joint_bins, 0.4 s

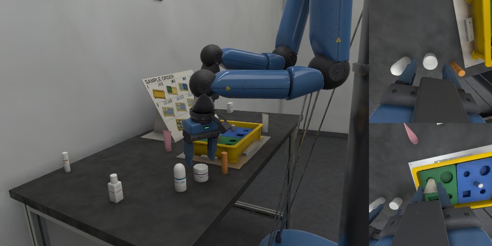R joints -44 11 92 -9 -97 58, 421 66 913, 17 -5 -98, -27 -96 0, 35. L joints 16 -10 104 9 -89 -62, 386 272 850, 12 -12 -99, -71 -70 0, 65. Torso joints 786. Base. Camera 181 1010 1167, 31 -92 -26, -95 -30 -6

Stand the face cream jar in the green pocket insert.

126 129 124 128 131 129 0 129 128 128 128 128 128 176 128 128 128 128
